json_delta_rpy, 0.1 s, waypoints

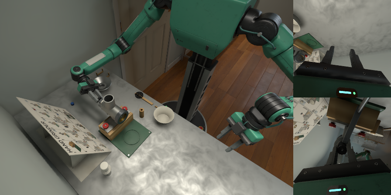R 609 -259 159, 12 97 -23, -89 1 -45, 26. L 482 354 263, 40 -22 -89, 53 85 3, 46. Base. Camera 889 285 864, -50 -39 -77, -63 77 2

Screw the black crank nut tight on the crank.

{"right": {"position": {"x": 0.6, "y": 0.1, "z": 2.6}, "rotation": {"roll": 2.7, "pitch": 35.7, "yaw": -8.1}, "grip": 0.00}, "left": {"position": {"x": 0.0, "y": 0.5, "z": -0.1}, "rotation": {"roll": 0.3, "pitch": -0.7, "yaw": -0.1}}}
